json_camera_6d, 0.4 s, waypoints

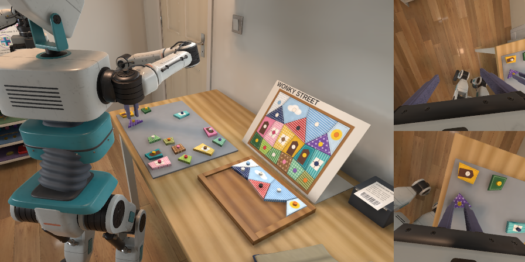R -309 -77 1314, 0 86 51, 80 -31 51, 30. L -686 -252 1202, 0 85 52, 93 -19 32, 128. Base. Camera 1451, 0 -86 -52
{"right": {"position": [-0.309, -0.077, 1.314], "rotation": [-0.594, -0.412, 0.691, 0.804, -0.307, 0.509], "gripper": 0.030}, "left": {"position": [-0.686, -0.252, 1.202], "rotation": [-0.368, -0.484, 0.794, 0.930, -0.189, 0.316], "gripper": 0.128}, "base": [0.000, 0.000, 0.000]}

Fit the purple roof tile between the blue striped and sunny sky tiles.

{"right": {"position": [-0.310, -0.057, 1.326], "rotation": [-0.606, -0.412, 0.680, 0.795, -0.315, 0.518], "gripper": 0.030}, "left": {"position": [-0.686, -0.252, 1.202], "rotation": [-0.368, -0.484, 0.794, 0.930, -0.189, 0.316], "gripper": 0.128}, "base": [0.000, 0.000, 0.000]}
